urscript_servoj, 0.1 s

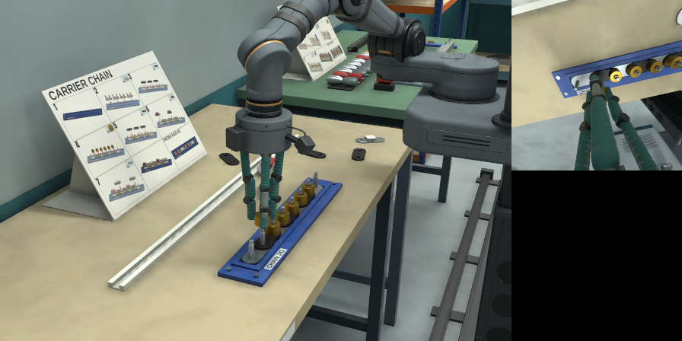R joints -2 -72 55 66 -19 69 26, 344 464 931, 1 0 -100, 49 -87 0, 29. Torso joints 802. Base. Camera -81 1454 1471, 37 -84 -39, -91 -41 0
servoj([-0.0382, -1.2652, 0.9583, 1.1501, -0.3366, 1.2066, 0.4594])
rq_move(198)
set_torso([0.802])
set_base([0.000, 0.000, 0.0000])

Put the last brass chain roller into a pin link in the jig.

servoj([-0.0364, -1.2671, 0.9643, 1.1505, -0.3341, 1.1991, 0.4619])
rq_move(254)
